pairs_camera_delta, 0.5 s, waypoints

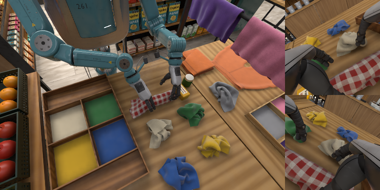R 28 23 640, 22 41 88, 41 78 -47, 94, tips 15 -8 124, 21 101 126, 4 102 126. L 125 -23 667, -30 61 74, -42 -78 47, 89, tips 15 6 124, 21 -99 126, 4 -99 125. Base. Camera 1379, 4 -53 -85

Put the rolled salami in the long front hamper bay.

R: position x=-1 y=+3 z=+6 grip=-1 thumb thumb_x=+0 thumb_y=+0 thumb_z=+0 index index_x=+0 index_y=+0 index_z=+0 middle middle_x=+0 middle_y=+0 middle_z=+0 | L: position x=+0 y=+5 z=+6 rotation rx=-0.3 ry=+0.0 rz=-0.1 grip=-1 thumb thumb_x=+0 thumb_y=+0 thumb_z=+0 index index_x=+0 index_y=+0 index_z=+0 middle middle_x=+0 middle_y=+0 middle_z=+0 | base forward=+0 left=+0 turn_left=+0.0
